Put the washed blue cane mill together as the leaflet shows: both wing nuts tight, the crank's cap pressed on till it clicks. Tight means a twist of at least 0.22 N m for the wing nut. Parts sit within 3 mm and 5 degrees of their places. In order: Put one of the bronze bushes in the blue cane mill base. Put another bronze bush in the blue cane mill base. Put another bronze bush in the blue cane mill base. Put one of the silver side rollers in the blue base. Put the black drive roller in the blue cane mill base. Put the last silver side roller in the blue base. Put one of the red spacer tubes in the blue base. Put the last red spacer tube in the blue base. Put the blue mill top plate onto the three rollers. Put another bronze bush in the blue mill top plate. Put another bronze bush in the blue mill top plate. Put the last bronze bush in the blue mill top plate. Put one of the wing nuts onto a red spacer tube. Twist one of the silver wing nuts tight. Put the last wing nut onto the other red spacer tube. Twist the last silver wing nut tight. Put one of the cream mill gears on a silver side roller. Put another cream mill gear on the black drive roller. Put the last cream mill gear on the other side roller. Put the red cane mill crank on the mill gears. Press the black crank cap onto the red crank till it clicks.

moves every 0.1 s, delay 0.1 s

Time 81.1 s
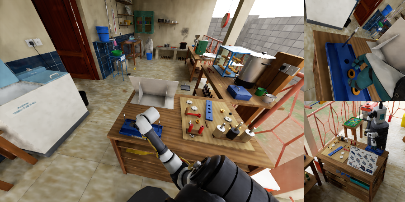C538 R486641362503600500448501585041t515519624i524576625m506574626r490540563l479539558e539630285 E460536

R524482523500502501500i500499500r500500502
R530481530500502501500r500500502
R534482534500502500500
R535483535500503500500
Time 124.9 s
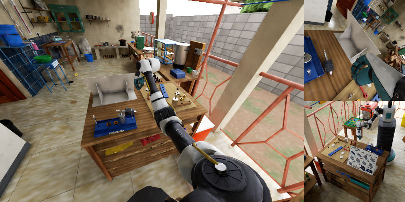C538 R480595411500600500425500566004t516542621i523561624m506559623r490542557l478541552e518587331 E460536

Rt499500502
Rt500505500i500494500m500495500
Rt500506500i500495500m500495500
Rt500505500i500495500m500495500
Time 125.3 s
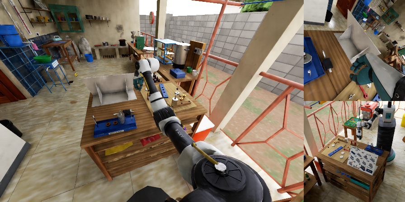C538 R479595411500600500424500565006t515537624i523559626m506557625r490540566l479539559e518587331 E460536

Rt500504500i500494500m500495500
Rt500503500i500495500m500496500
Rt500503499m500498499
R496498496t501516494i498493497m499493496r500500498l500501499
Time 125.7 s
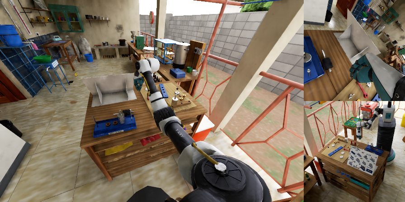C538 R480595411500600500424500566000t515541625i524553626m506552626r490540566l479539559e518587331 E460536

R487500489t503528487i497488494m499487493r500500497l501500497
R476503482t504533482i496485492m499485491l501500497
R464505474t504531484r500500497l501500497
R457505469r500500497l501500497
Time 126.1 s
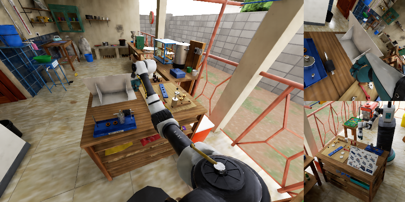C538 R473596407500600500424500566000t514546623i521553625m506550624r490540563l479539557e515589329 E460536

R455507466
R455508466t506529484r500500497l500500498
R456510466l500500498
R457511465r500501497
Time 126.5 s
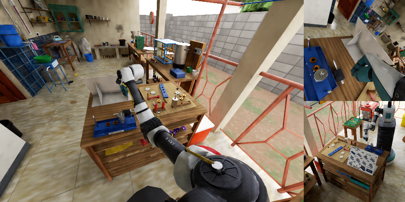C538 R456600394500600500425500566000t513547623i518554625m504550624r490540560l479539554e503596322 E460536

R458513464l500501498
R460514464500501500500
R467516466r499501498l500501499
R479518470500501500500l500501499
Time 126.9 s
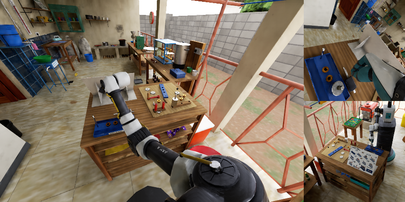C538 R439606381500600500425500566000t513547623i518554625m504550624r490541557l479540552e490601310 E460536

R493522476500501500500r499501499
R503524481500502500500r500502499l500501500
R506525488l500501500
R504521493
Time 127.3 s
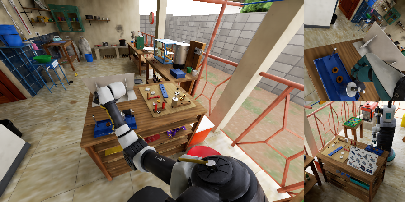C538 R437615372500600500426500568000t513547623i518554625m504550624r490543556l478541551e487608300 E460536

R501512496
hold
hold
hold
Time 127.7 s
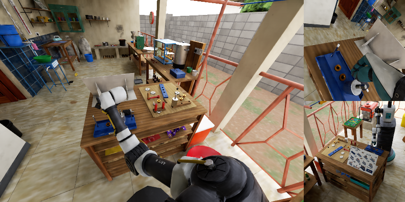C538 R437620371500600500426500568000t513547623i518554625m504550624r490543556l478542551e489611297 E460536

hold
hold
R500499500
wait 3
R497499504501503496500t506527485i502484493m500487493
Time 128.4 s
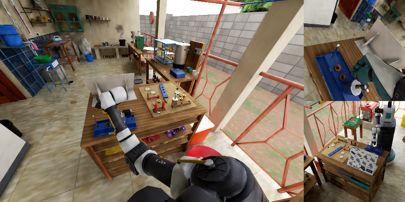C538 R437620372500600500426500568000t513547623i518554625m504550624r490543556l478542551e489611297 E460536

R493501509502506492500t504509495i504495497m501500498r500498502l500499501
R488504515503509488500t501481502i504516501m501519502r500499503l501499503
R485506519504510486500t500465502i502526501m500530502r500499506l501498508
R482507520504510486500t500468502m500525501r500499505
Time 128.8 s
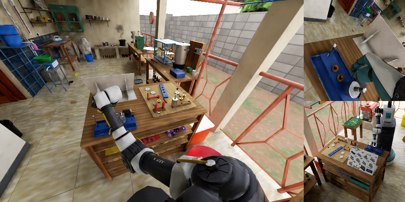C538 R435622375510600501432506573000t515546622i523556625m506554624r490542557l478541552e484607298 E460536

R481507520505510486500t500476499i501518499m500518499
R483506517504509488500t500490499r500500502
R486504513504507491500m500505500r500500502l500500501
R492502507502504495500r500500502
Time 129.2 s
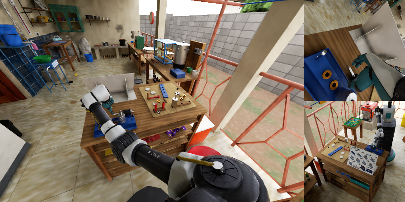C538 R429625384528596503444514582057t515511624i524583625m506582625r490541563l479539559e476594302 E460536

Rr500500502
Rr500500502
R500498498r500499501
Rr500499501
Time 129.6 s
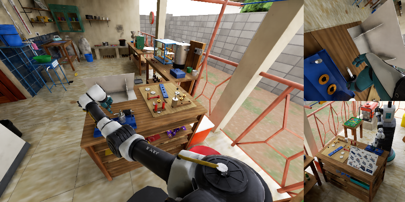C538 R428626386533594503448515584060t515510624i524584625m506584625r490541565l478539560e474589303 E460536

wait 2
R501498499
R503498499 B500500502
R505499500 B500500503
R506499501500501500500 B500500504
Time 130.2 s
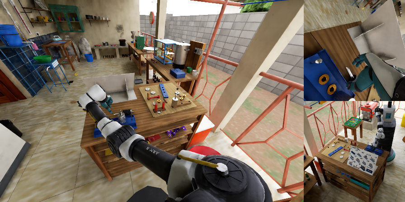C538 R428626386533594503448515584060t515510624i524584625m506584625r490540566l478539560e474589303 E460536

R507498502501502500500 B500500506
R509497503501502500500 B500500508
R510498503500502500500 B500500508
R512498504500502500500 B500500509
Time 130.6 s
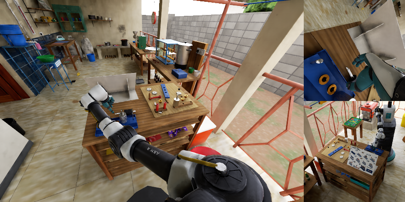C538 R430626387533594503449514585060t515510624i524584625m506584625r490540566l478539560e475591304 E460536

R513498504500502500500 B500500511
R515498505500503499500 B500500512
R517498505500503499500 B500500513
R519498506500503500500 B500500515
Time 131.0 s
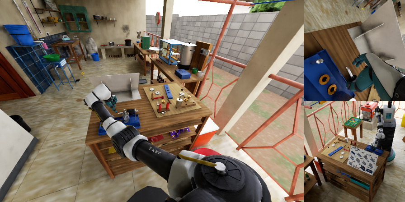C538 R436626389533594502452515586060t515510624i524584625m506584625r490540566l478539560e478592305 E460536

R519498506500503500500 B500500516
R521498506500504500500 B500500517
R522499506500504500500 B500500517
R524498506500504500500 B500500518
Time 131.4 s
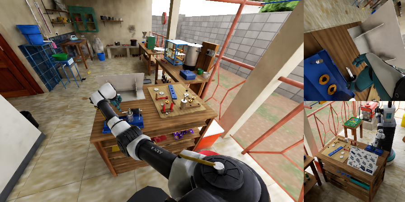C538 R443626392533594500456515589060t515510624i524584625m506584625r490540566l478539560e481595307 E460536

R525497507501504500500 B500500519
R526498506500504500500 B500499520
R527499507500505500500 B500499521
R528498507500505500500 B500500522
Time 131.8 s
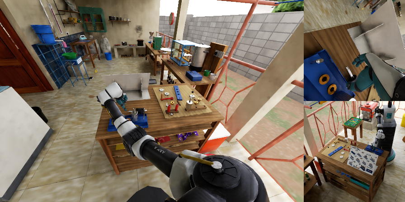C538 R453626395533594499461515591060t515510624i524584625m506584625r490540566l478539560e487598309 E460536

R529498506500505499500 B500500523
R529497505500505499500 B500500523
R531498505500505500500 B500500523
R532499505500505500500 B501500523
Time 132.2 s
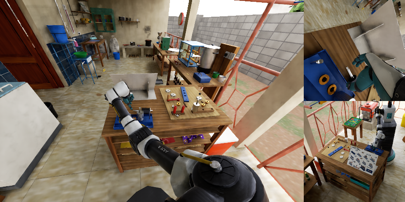C538 R464626398533594496467515593060t515510624i524584625m506584625r490540566l478539560e492601311 E460536

R532498504500505500500 B501500524
R533498504500506500500 B500500525
R533498503500506500500 B500500525
R534498502500505500500 B500500525
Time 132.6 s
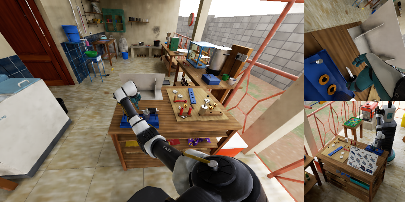C538 R477626400532594494474515595060t515510624i524584625m506584625r490540566l478539560e501605313 E460536

R533498502500505500500 B500500525
R533498502500506499500 B500500525
R533498501500506500500 B500499525
R533498500500505500500 B500499525
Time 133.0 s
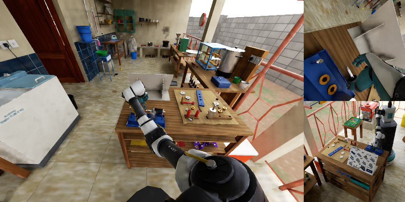C538 R490626401532594491482515597060t515510624i524584625m506584625r490540566l478539560e510607315 E460536

R534498500500505500500 B500500525
R533498499500505500500 B500500524
R532497498500505500500 B500500524
R532498497500506500500 B500500524
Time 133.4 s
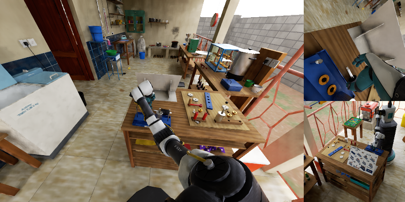C538 R503626401531594489488515598060t515510624i524584625m506584625r490540566l478539560e520609317 E460536

R531498497500505499500 B500500523
R530498497500505500500 B500500522
R529498496500505500500 B500500522
R528498496500505500500 B500500521
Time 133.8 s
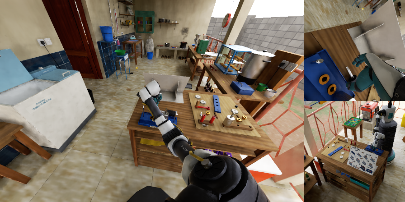C538 R516626401531594487495515599060t515510624i524584625m506584625r490540566l478539560e532610317 E460536

R527498496500504500500 B500500520
R527498495500504500500 B500500520
R525498495500504500500 B500500519
R523498495500504500500 B500500518
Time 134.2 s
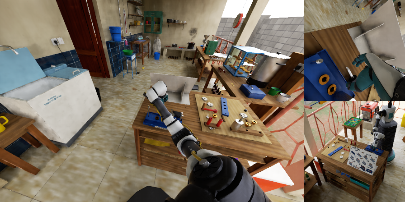C538 R527626399530594485502515599060t515510624i524584625m506584625r490540566l478539560e543609317 E460536

R522498495500504500500 B500500517
R521498494500504500500 B500499516
R520498495500503500500 B500499515
R518498495500503500500 B500500514
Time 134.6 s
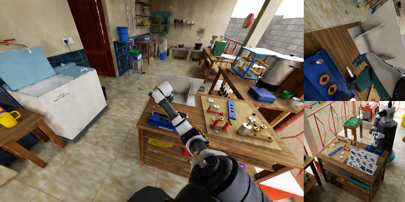C538 R536626398529594484507515599060t515510624i524584625m506584625r490540566l478539560e554607316 E460536

R516497495500503500500 B500500512
R514497495500503500500 B500500511
R513498496500502500500 B500500510
R512498496500502500500 B500500509
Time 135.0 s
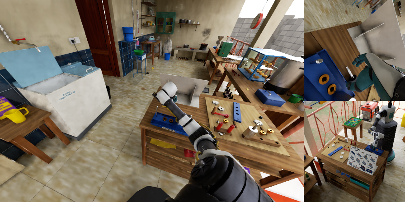C538 R542626396528594482511515598060t515510624i524584625m506584625r490540566l478539560e563604314 E460536

R510498496 B500500508
R508498497500501500500 B500500506
R506498497500501500500 B500500505
R505497498 B500500504
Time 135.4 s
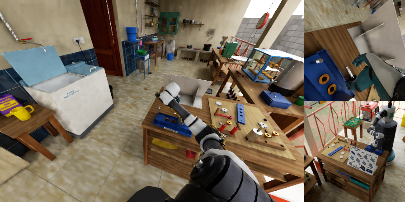C538 R546626395528594482513515598060t515510624i524584625m506584625r490540566l478539560e569600313 E460536

R503498498
hold
hold
hold
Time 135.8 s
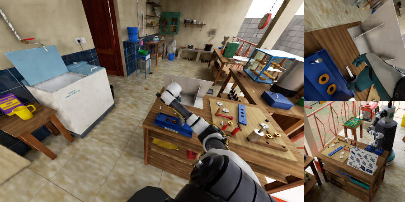C538 R548626395528594482514515598060t515510624i524584625m506584625r490540566l478539560e571599313 E460536

R510502498499502498500
R521506498498505495500
R534510497496507492500
R540512497495509491500
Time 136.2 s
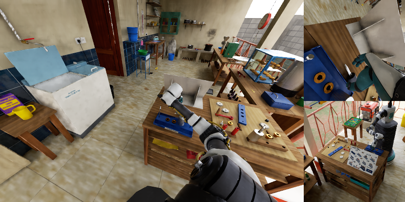C538 R554628394531593478518516597060t515510624i524584625m506584625r490540566l478539560e573598313 E460536

R543513497495510490500
R542513497495511489500
R537512499495510488500
R531510500495509489500
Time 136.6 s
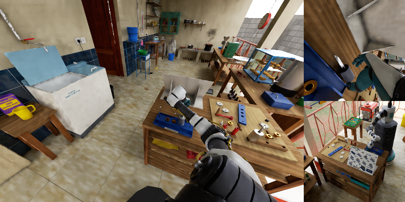C538 R571633393539586467534520592060t515510624i524584625m506584625r490540566l478539560e574598312 E460536

R523507500495508491500
R517504499496506493500
R508502499498503495500
R503499498
